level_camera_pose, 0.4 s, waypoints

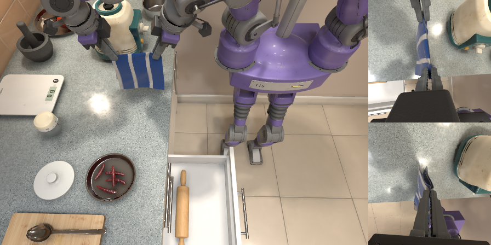R -209 483 508, 15 95 27, -3 -27 96, 3. L -87 483 514, -38 89 25, -2 -27 96, 6. Camera 1090, -2 86 51, 100 2 0
R448621377515595527497473596003 L478621378462589525498473596006

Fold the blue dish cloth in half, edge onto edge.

R448631367509593536497465593000 L479630368460586532498464593006
